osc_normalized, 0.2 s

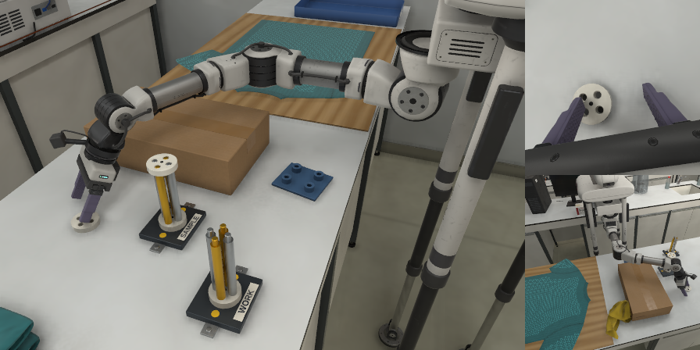R 876 377 28, 33 41 -85, 77 -64 -1, 80. Base. Camera 262 884 634, 28 -74 -61, -94 -35 -1

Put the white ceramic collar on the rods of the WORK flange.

[-0.056, -0.049, 0.122, -0.008, -0.011, -0.011, -0.45, 0.000, 0.000, 0.000]
